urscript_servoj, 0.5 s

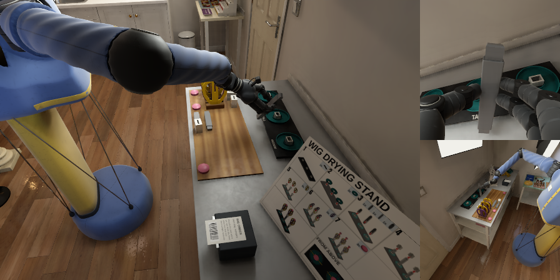R joints 99 62 -123 112 -25 -49 -119, 893 -444 961, 81 -16 -57, -40 -86 -32, 24, tips 0 -25 176, 15 23 176, -15 21 179. Torso joints 738. Base. Camera 335 -1175 1556, 26 69 -68, 93 -37 -2
servoj([1.7297, 1.0797, -2.1464, 1.9469, -0.4320, -0.8472, -2.0755])
rq_move(215)
set_thumb([0.000, -0.025, 0.176])
set_index([0.015, 0.023, 0.176])
set_middle([-0.015, 0.021, 0.179])
set_torso([0.738])
set_base([0.000, 0.000, 0.0000])

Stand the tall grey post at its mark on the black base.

servoj([1.7025, 0.8864, -2.2911, 1.8603, 0.0617, -1.1908, -2.6651])
rq_move(239)
set_thumb([0.000, -0.004, 0.168])
set_index([0.015, 0.014, 0.173])
set_middle([-0.015, -0.003, 0.169])
set_base([0.000, 0.000, -0.0003])
